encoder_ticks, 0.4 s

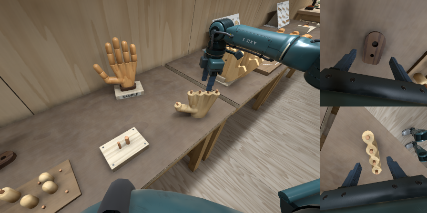R joints 94 46 -93 70 -87 90 -54, 561 -337 207, 0 0 -100, -98 21 0, 65. L joints 88 58 -118 54 -72 66 -59, 501 539 58, 0 0 -100, -78 -62 0, 85. Torso joints 472. Base. Camera 109 -20 554, 70 -17 -69, -24 -97 0
3117,2576,986,2846,1056,3076,1433,65,3049,2708,711,2657,1225,2801,1371,85,472,0,0,2048

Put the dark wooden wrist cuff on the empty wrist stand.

3118,2576,987,2847,1056,3076,1432,65,2998,2678,721,2613,1243,2772,1354,85,472,0,0,2048
